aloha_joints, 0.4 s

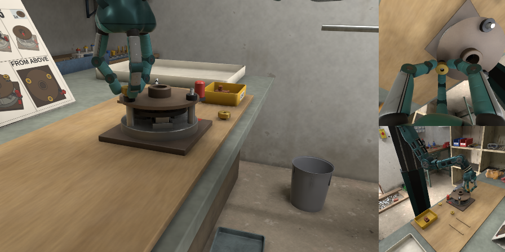R joints -43 20 86 -7 -66 -170, 440 317 115, 0 0 -100, -84 -54 0, 25, tips 0 -20 153, 18 11 153, -18 11 153. Torso joints 842. Base. Camera 21 681 237, 58 -74 -34, -78 -62 2
[-0.749, 0.347, 1.501, -0.124, -1.160, -2.961, 0.17, 0.000, -0.020, 0.153, 0.018, 0.011, 0.153, -0.018, 0.011, 0.153, 0.842, 0.000, 0.000, 0.000]

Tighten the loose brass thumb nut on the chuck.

[-0.813, 0.383, 1.445, -0.425, -1.275, -2.465, 0.05, 0.000, -0.009, 0.148, 0.005, 0.003, 0.146, -0.005, 0.002, 0.146, 0.842, 0.000, 0.000, 0.000]
